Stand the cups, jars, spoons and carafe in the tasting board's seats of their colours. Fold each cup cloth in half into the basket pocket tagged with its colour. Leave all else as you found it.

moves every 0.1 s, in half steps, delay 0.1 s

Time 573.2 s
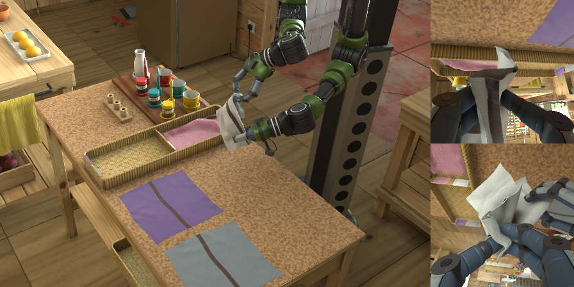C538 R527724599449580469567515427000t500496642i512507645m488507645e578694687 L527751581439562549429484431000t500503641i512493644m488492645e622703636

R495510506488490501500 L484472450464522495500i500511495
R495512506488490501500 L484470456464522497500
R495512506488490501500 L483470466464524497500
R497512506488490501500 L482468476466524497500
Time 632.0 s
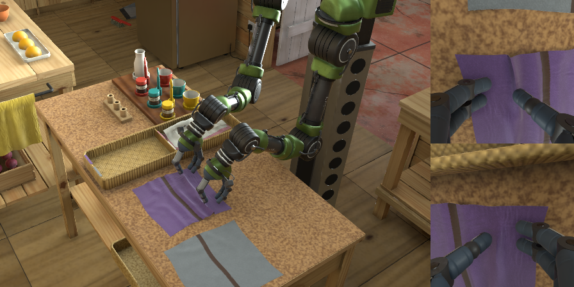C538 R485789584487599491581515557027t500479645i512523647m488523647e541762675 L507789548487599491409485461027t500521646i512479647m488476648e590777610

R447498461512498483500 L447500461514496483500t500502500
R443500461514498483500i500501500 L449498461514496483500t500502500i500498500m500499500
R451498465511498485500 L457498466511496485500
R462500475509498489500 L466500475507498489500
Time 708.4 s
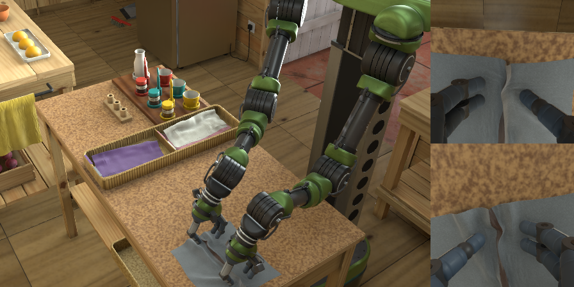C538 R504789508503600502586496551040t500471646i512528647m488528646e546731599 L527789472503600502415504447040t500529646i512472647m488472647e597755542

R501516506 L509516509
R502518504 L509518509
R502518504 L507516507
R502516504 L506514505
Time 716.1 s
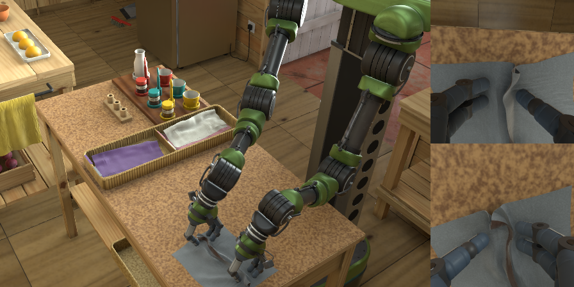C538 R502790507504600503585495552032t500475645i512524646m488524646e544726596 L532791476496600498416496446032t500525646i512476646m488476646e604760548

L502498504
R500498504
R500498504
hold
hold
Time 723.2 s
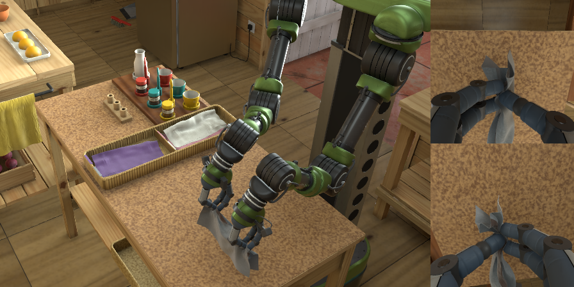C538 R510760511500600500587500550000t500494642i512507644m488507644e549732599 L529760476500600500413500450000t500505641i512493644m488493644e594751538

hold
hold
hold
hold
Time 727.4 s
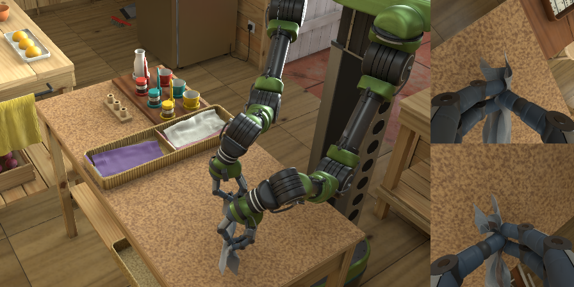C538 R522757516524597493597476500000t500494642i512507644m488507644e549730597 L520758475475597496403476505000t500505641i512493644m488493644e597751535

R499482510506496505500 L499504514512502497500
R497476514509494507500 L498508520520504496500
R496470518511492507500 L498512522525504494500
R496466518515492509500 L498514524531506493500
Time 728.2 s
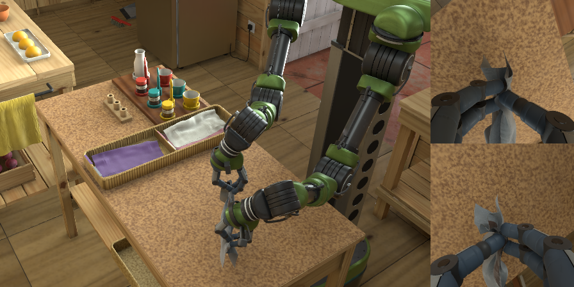C538 R521749520516598507599484504000t500494642i512507644m488507644e550726594 L520762482482596522402480504000t500505641i512493644m488493644e595748532

R494454518521490512500 L496518542541506492500
R495454516521492512500 L496516544543506492500
R495454514521492512500 L496516548543506492500
R497458512521492512500 L495514552545504492500
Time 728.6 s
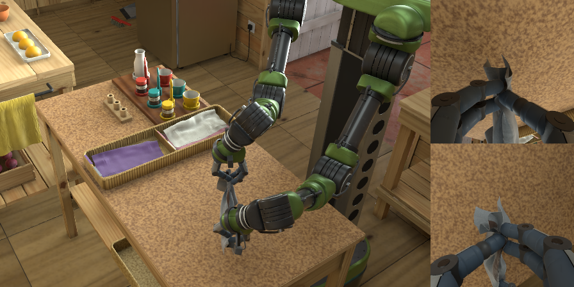C538 R520742523509598519599489507000t500494642i512507644m488507644e551721591 L519765489488589544401485504000t500505641i512493644m488494644e594745529

R497458508521492512500 L497512554543504492500
R497462506521492512500 L497512554543504492500
R495464506521492512500 L497510554541504492500
R497468506521494512500 L495508554541502494500
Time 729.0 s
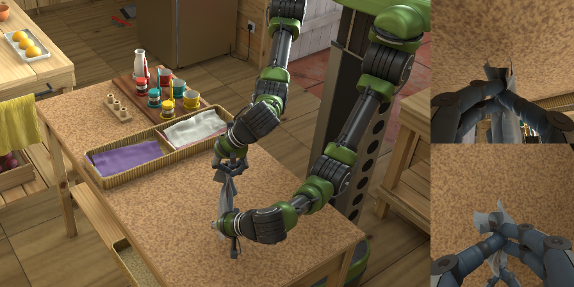C538 R519736524502595531599494511000t500494642i512507644m488507644e552715588 L519767497493576564401489503000t500505641i512493644m488494644e593743528

R497470506519494510500 L495506552539502493500
R498474504517496510500 L496506550537500493500
R496476502515496509500 L498504546533500495500
R498482502513496507500 L498502542529500495500
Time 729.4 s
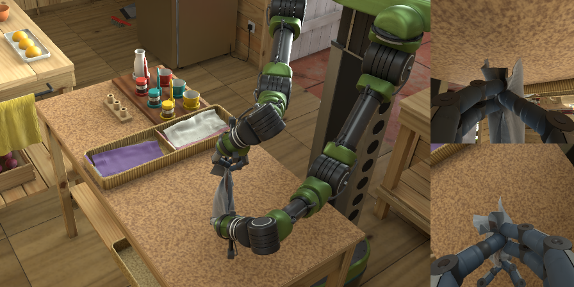C538 R518732524496591541599498513000t500494642i512507644m488507644e554709585 L518768505497561579400492502000t500505641i512493644m488494644e592743528

R500484502511496507500 L499500538524500496500
L497500528516500497500t500494498i500505498m500505498
Lt500505502i500496501m500496501
R500496504 Lt500513504i500490502m500489502
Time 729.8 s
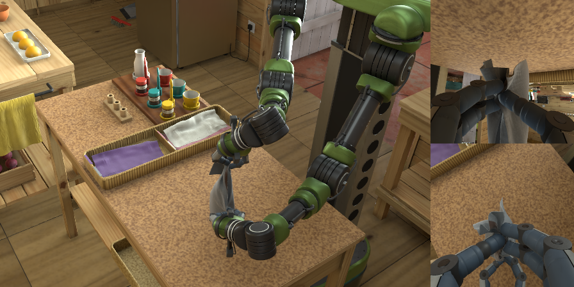C538 R518729524492588546599501515000t500494642i512507644m488507644e555704583 L518768511498551586400495501000t500505642i512493644m488493644e592744530

Lt500515504i500489502m500488502
hold
Lt500505501i500496501m500496501
Lt500501500m500499500
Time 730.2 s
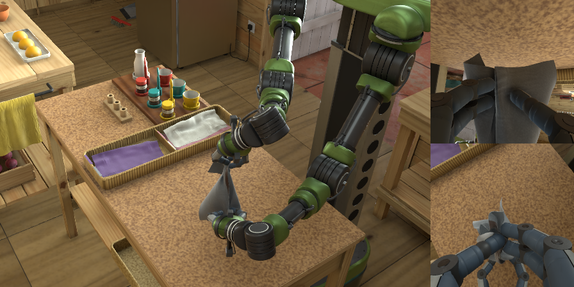C538 R518729524492588546599501515000t500494642i512507644m488507644e555704583 L518768511498550587400495501019t500519645i512482646m488482646e592744530

Lt500504500i500496500m500496500
L502496500t500507500i500493500m500493500
L500494496t500504500i500496500m500496500
L501490490t500509500i500490500m500491500
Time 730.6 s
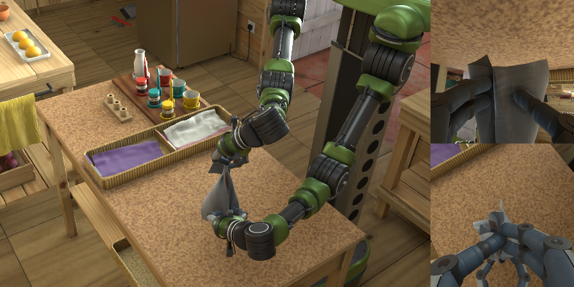C538 R518729524492588546599501515000t500494642i512507644m488507644e555704583 L518768511498550587400495501029t500524646i512478646m488477647e592744530

L499488484t500504500i500496500m500496500
L502482478t500509500i500491500m500491500
L503478470t500503500i500497500m500497500
L503476468t500507500i500493500m500493500
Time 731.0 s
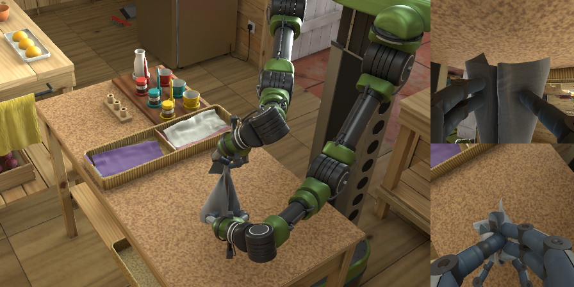C538 R518729524492588546599501515000t500494642i512507644m488507644e555704583 L518766508498550587400495501044t500531646i512470647m488470647e591742528

L503478468
L502482478
hold
hold
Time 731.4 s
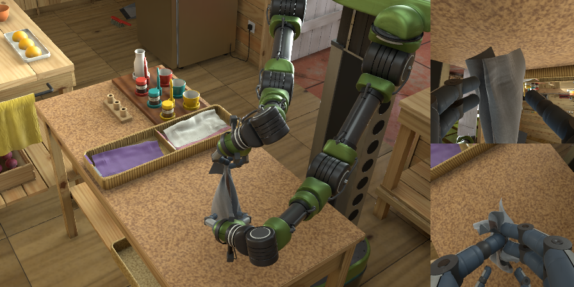C538 R518729524492588546599501515000t500494642i512507644m488507644e555704583 L518763503498550587400495501054t500536646i512465647m488465647e590737524

hold
hold
hold
hold
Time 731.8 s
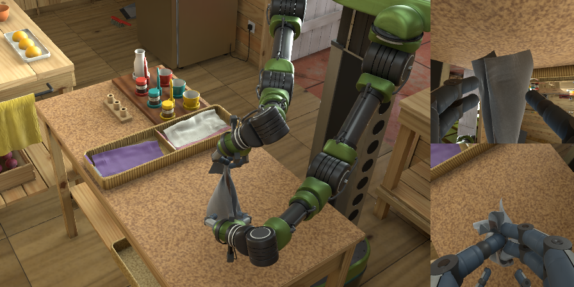C538 R518729524492588546599501515000t500494642i512507644m488507644e555704583 L518763502498550587400495501054t500536646i512465647m488465647e589737523

hold
hold
hold
hold
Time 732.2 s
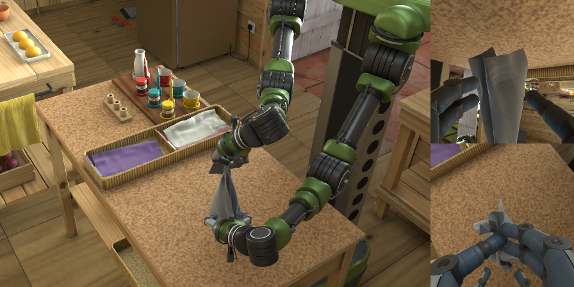C538 R518729524492588546599501515000t500494642i512507644m488507644e555704583 L518763502498550587400495501054t500536646i512465647m488465647e589737523

hold
hold
hold
hold
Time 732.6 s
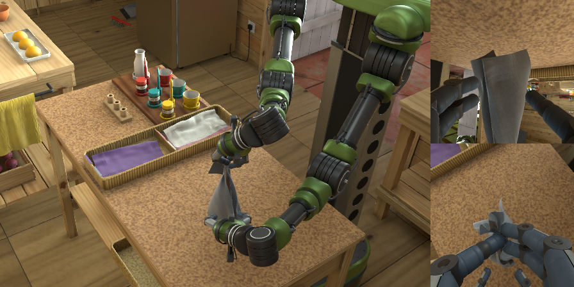C538 R518729524492588546599501515000t500494642i512507644m488507644e555704583 L518763502498550587400495501054t500536646i512465647m488465647e589737523

hold
hold
hold
hold
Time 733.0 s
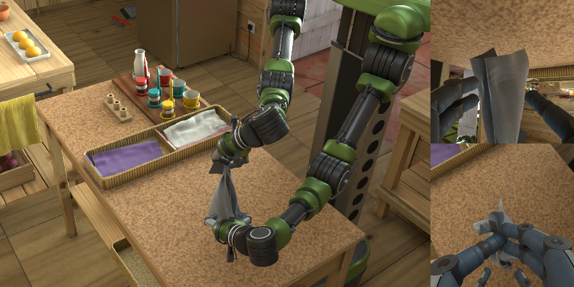C538 R518729524492588546599501515000t500494642i512507644m488507644e555704583 L518763502498550587400495501054t500536646i512465647m488465647e589737523

hold
hold
hold
hold
hold
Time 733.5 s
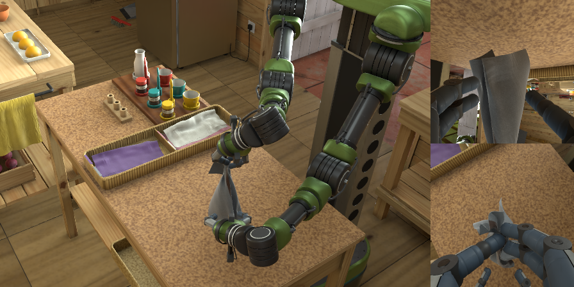C538 R518729524492588546599501515000t500494642i512507644m488507644e555704583 L518763502498550587400495501054t500536646i512465647m488465647e589737523

R502494504 L500494504
R502484504e498476498 L500484504e496478496
R502468504e498462498 L500468504e496462496
R500452504e498444498 L502452504e496446496
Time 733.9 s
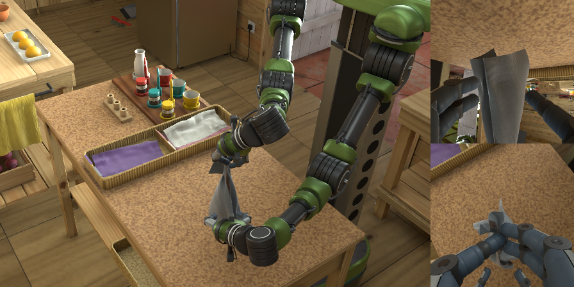C538 R518729524492588546599501515000t500494642i512507644m488507644e555703583 L518763502498550587400495501054t500536646i512465647m488465647e589736523

R501438506e498434498 L502438504e496438496
R501426506e496426496 L502426504e496434496
R501426506e496424496 L502424502e497432494
R500432504e498426496 L502430502e497432494
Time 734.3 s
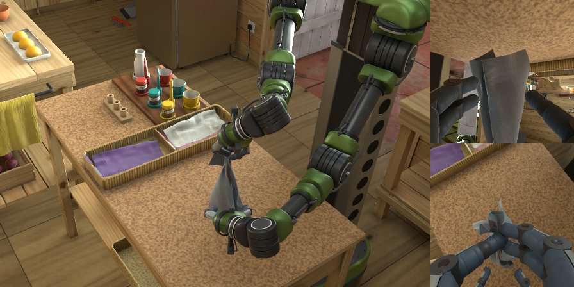C538 R518720524492588547599501515000t500494642i512507644m488507644e555695583 L518754502498550587400495501054t500536646i512465647m488465647e589728523

R500436504e498428498 L502434502e496432496
R500436504e498430498 L502436504e496432496
R501436506500500500500e498430498 L502436504e496432496
R501438506e498432498 L502438504e496432496
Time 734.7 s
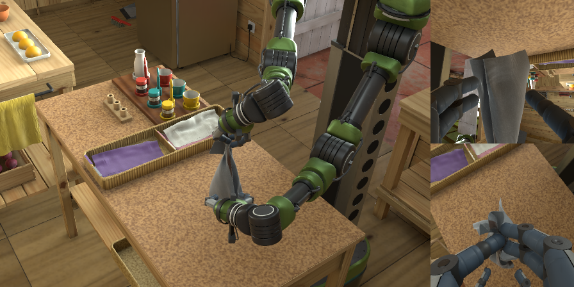C538 R518709524492588547599501515000t500494642i512507644m488507644e555684583 L518743502498550587400495501054t500536646i512465647m488465647e589718523

R501438506e498430498 L500438504e496432496
R502440504e498430498 L500438504e496432496
R500446504e498434498 L500444504e496432496
R500458504e498444500 L502456504e496440496
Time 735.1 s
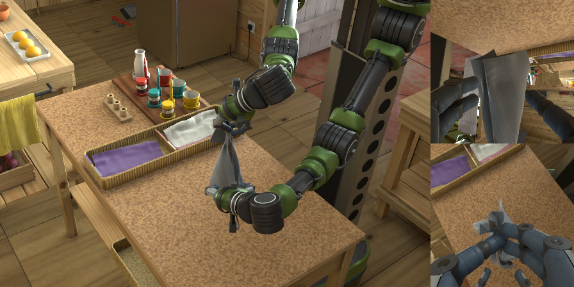C538 R518700524492588547599501515000t500494642i512507644m488507644e555675583 L518733502498550587400495501054t500536646i512465647m488465647e589708523

R499474506
hold
R502494504
hold
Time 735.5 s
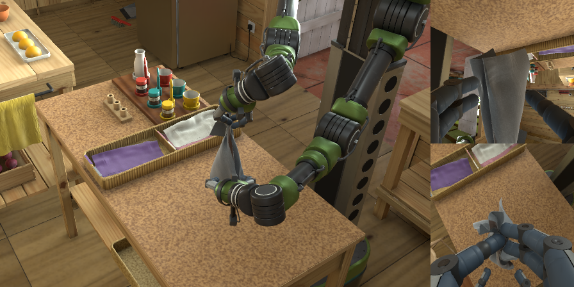C538 R518695524492588547599501515000t500494642i512507644m488507644e555669583 L518728502498550587400495501054t500536646i512465647m488465647e589702523

hold
hold
hold
R501508508 L501500508t500499500
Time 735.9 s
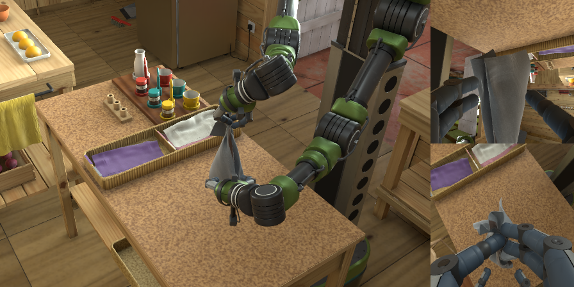C538 R518695524492588547599501515000t500494642i512507644m488507644e555669583 L518728502498550587400495501054t500536646i512465647m488465647e589702523

R501520510 L501504512i500501500m500501500
R501534510 L501510516502498502500t500496500i500503500m500503500
R501540512 L502512520t500498500i500502500m500502500
R501546512 L502514522502496502500t500494499i500505499m500505499
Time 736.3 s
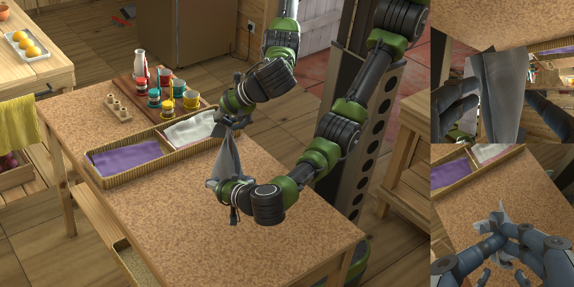C538 R518697524492588547599501515000t500494642i512507644m488507644e555671584 L518729503498550587400494500052t500535646i512466647m488466647e590703524

R499550512 L502516524500496502500t500498500i500502500m500502500
R499556514 L500518526500494502500t500496500i500503500m500503500
R499558514 L499520528502496502500t500500501i500499500m500499500
R499560516 L501522530502496502500t500496500i500502500m500503500
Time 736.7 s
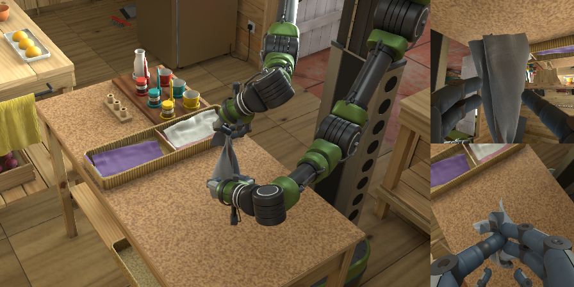C538 R518705526492588547599501515000t500494642i512507644m488507644e555676586 L518732506495549587400493498045t500531645i512469646m488469646e592707527

R498560518 L503522530502496502500t500499500i500500501m500500501
R500560518 L503520530502494504500t500496499i500503500m500503500
R503560516 L503518530t500499500
R503558514 L501518528502496504500
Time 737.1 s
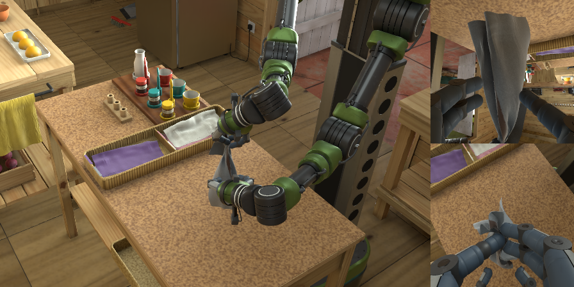C538 R518715528492588547599501515000t500494642i512507644m488507644e555682588 L518736511492548587400492496041t500529645i512470647m488470647e594711531

R505558512 L502518526502496502500i500501500
R503554512 L500516524502496502500t500496499i500502499m500503499
R503548512 L500516522t500499500i500502500m500502500
R501540512 L500514520500498502500t500496499i500503500m500502500
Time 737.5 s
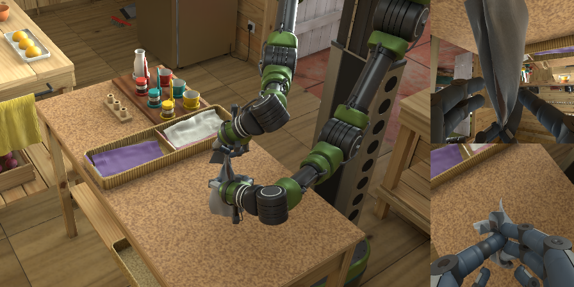C538 R518725529492588547599501515000t500494642i512507644m488507644e556687591 L518739514489547588401490493038t500527645i512472646m488472646e596715535

R501534512 L500510518500498502500t500501501i500501501
L501506514t500501500
R499510506
L502500504t500501500
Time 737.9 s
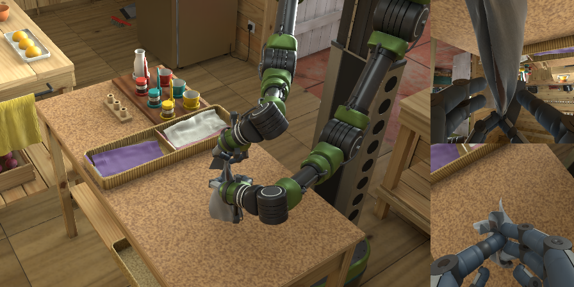C538 R518731530492588547599501515000t500494642i512507644m488507644e556690592 L518741517488547588401490492035t500526645i512474647m488474646e597717537

R500500504
hold
hold
hold
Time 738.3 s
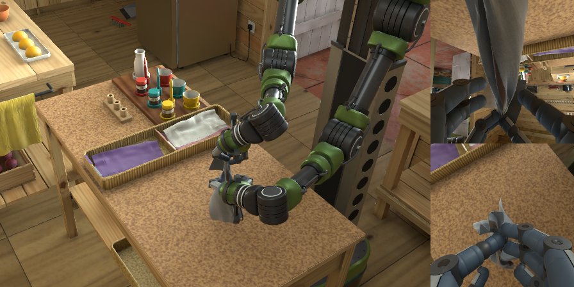C538 R518731530492588547599501515000t500494642i512507644m488507644e556690592 L518741517488547588401489492036t500527645i512474647m488474646e598717537

hold
L501500510
L500502518
L500506524
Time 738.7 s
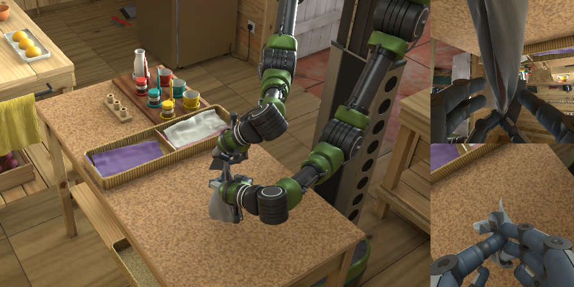C538 R518731530492588547599501515000t500494642i512507644m488507644e556690592 L518741517488547588401489492036t500527645i512474647m488474646e598717537

L499508528
L500508526
L500506524
hold
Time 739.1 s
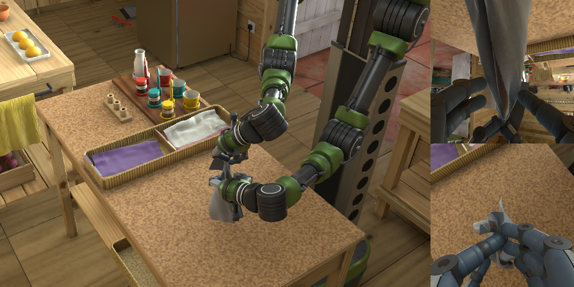C538 R518731530492588547599501515000t500494642i512507644m488507644e556690592 L518743521488547587401489492036t500527645i512474647m488474646e599719540

hold
L499498506
Lt500496500i500505500m500503500
Lt500495500i500506500m500504500
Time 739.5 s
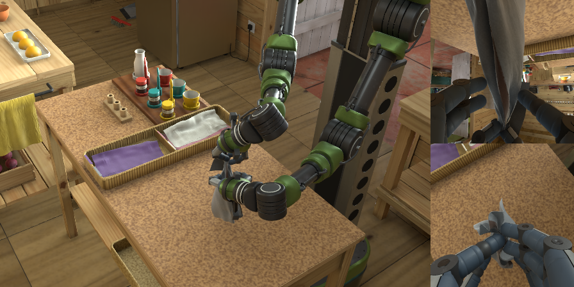C538 R518731530492588547599501515000t500494642i512507644m488507644e556690592 L518743522488547588401489492036t500527645i512474647m488474646e599720541

Lt500495500m500504500
Lt500499500i500501499m500500501
Lt500492498i500507498m500506499
Lt500484494i500513496m500512496
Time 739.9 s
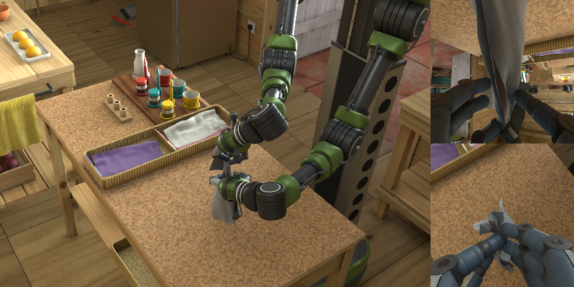C538 R518731530492588547599501515000t500494642i512507644m488507644e556690592 L518743522488547588401489492027t500522645i512479646m488477647e599720541

Lt500481492i500515495m500515495
Lt500484493i500514495m500514495
Lt500490496i500510497m500510497
Lt500493498
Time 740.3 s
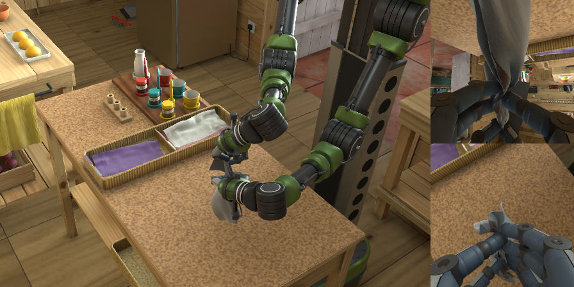C538 R518731530492588547599501515000t500494642i512507644m488507644e556690592 L518743522488547588401489492000t500505639i512492642m488491642e599720541

Lt500492498i500508498m500507498
Lt500492497m500508498
Lt500491496i500509497m500509497
Lt500490496i500510496
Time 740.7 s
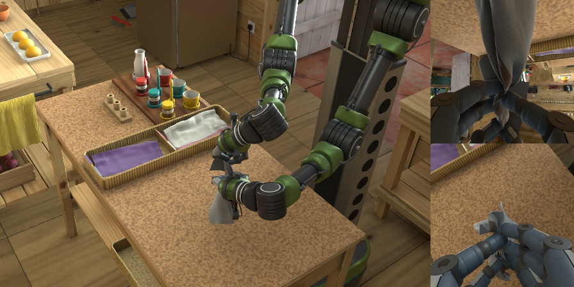C538 R518731530492588547599501515000t500494642i512507644m488507644e556690592 L518743522488547588401489492000t500505640i512492644m488491644e599720541

Lm500509496
Li500510496
Lt500489495i500511496m500510496
hold
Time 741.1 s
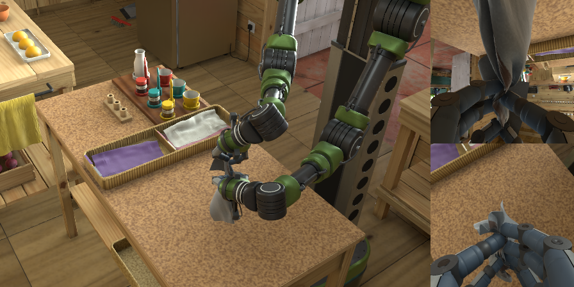C538 R518731530492588547599501515000t500494642i512507644m488507644e556690592 L518743522488547588401489492000t500505641i512492644m488492644e599720541

Li500512495
Lm500511496
hold
Lt500488494
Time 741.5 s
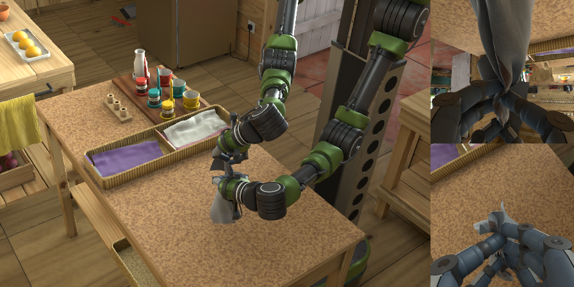C538 R518731530492588547599501515000t500494642i512507644m488507644e556690592 L518743522488547588401489492000t500505641i512493645m488492644e599720541

Li500512495m500511495
hold
hold
hold
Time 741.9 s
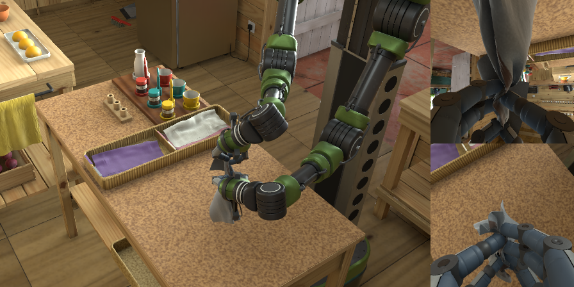C538 R518731530492588547599501515000t500494642i512507644m488507644e556690592 L518743522488547588401489492000t500505641i512493645m488492645e599720541

hold
hold
hold
hold
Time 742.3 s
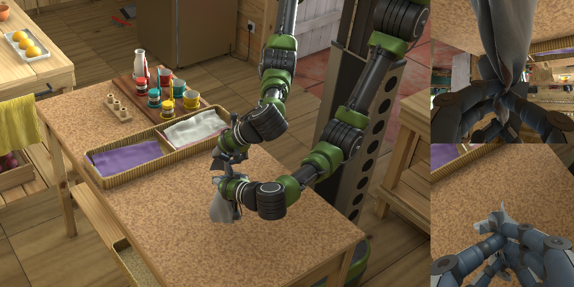C538 R518731530492588547599501515000t500494642i512507644m488507644e556690592 L518743522488547588401489492000t500505642i512493645m488492645e599720541

hold
hold
hold
hold
